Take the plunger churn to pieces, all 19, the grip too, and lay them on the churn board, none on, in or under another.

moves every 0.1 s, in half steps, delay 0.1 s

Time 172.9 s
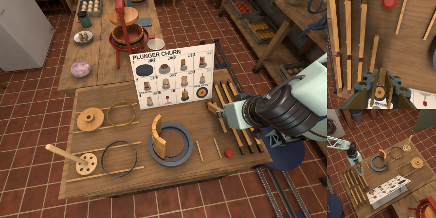C559 R561648332497589546402507480015e628480320

R498572483466506477500
R496568490467508478500
R496560496468510483500
R496554498472512487500
R497546503476512492500
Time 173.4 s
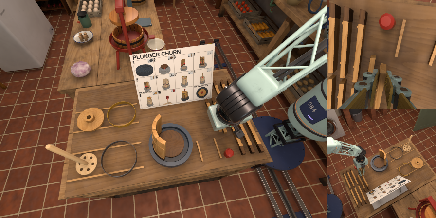C559 R561668326519596521405523480016e612492328

R497540503482510495500
R499534501485508498500
R499526499489506499500
R500514500492504500500
R500508500
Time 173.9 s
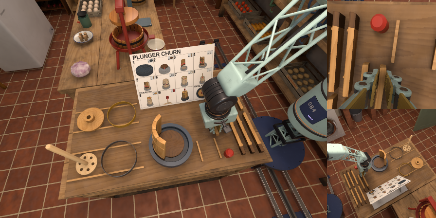C559 R561678326526596506405526485015e604499334

R500504500
hold
hold
R500504500497500500514
R500504500497500500509
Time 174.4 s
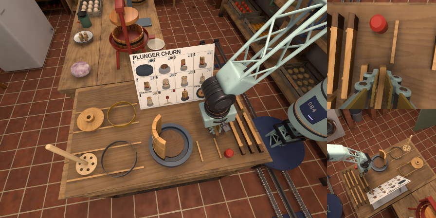C559 R561679326526597504404526486015e604499335

hold
hold
hold
hold
hold
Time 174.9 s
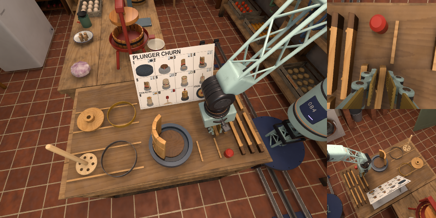C559 R561679326526597503405526485024e604500336

hold
R496484498
R490466498
R486448499
R483438499
R479430495500496500500
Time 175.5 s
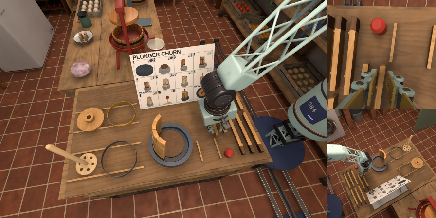C559 R559673326525597503404525485024e607496337

R475424490499490501504
R467416487498484504500
R461410484495478507503
R457406479494474508500
R459408478494472508500
